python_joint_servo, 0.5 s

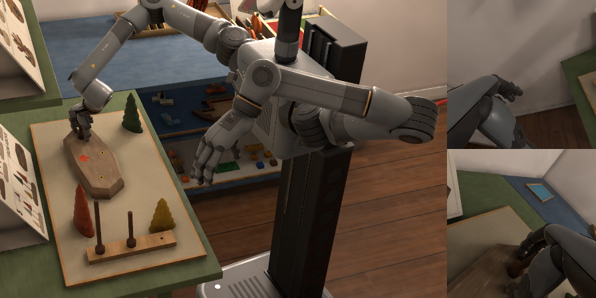R joints 84 82 -103 97 -114 78 -60, 520 -413 64, 1 1 -100, 15 -99 0, 47, tips 17 15 123, 26 79 125, 6 78 125, -13 40 66. L joints 67 130 -29 140 109 -76 59, 416 315 417, 0 0 -100, -96 -28 0, 96, tips 17 13 122, 29 -106 123, 6 -107 125, -18 -107 121. Torso joints 627. Camera 964 1304 1297, -40 -70 -59, -89 46 5
right.servo_j([1.465, 1.434, -1.803, 1.691, -1.998, 1.366, -1.041])
right.gripper.move(0.047)
right.move_thumb(0.017, 0.015, 0.123)
right.move_index(0.026, 0.079, 0.125)
right.move_middle(0.006, 0.078, 0.125)
right.move_ring(-0.013, 0.040, 0.066)
left.servo_j([1.161, 2.265, -0.509, 2.439, 1.902, -1.318, 1.029])
left.gripper.move(0.096)
left.move_thumb(0.017, 0.013, 0.122)
left.move_index(0.029, -0.106, 0.123)
left.move_middle(0.006, -0.107, 0.125)
left.move_ring(-0.018, -0.107, 0.121)
torso.move(0.627)

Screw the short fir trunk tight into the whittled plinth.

right.servo_j([1.462, 1.424, -1.802, 1.681, -1.993, 1.376, -1.027])
right.gripper.move(0.020)
right.move_thumb(0.017, 0.029, 0.123)
right.move_index(0.025, 0.062, 0.125)
right.move_middle(0.006, 0.062, 0.125)
left.servo_j([1.160, 2.262, -0.507, 2.438, 1.900, -1.320, 1.030])
